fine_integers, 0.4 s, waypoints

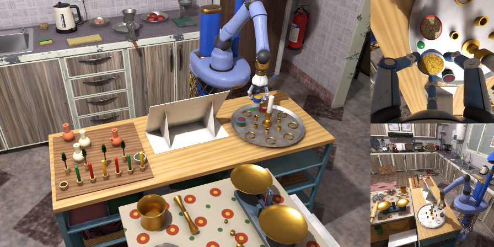R 465 47 116, 0 0 -100, 88 -48 0, 51, tips 0 -36 146, 29 16 146, -28 16 146. Base. Camera 1941 -902 1176, -76 26 -59, 33 95 0
46503,4705,11570,26996,16030,-46,5131,0,-3593,14620,2896,1650,14616,-2751,1577,14570,0,0,0

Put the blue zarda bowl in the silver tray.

56666,14651,8572,27556,15123,75,3649,0,-2520,14330,1674,875,14215,-1543,874,14165,-1,8,1
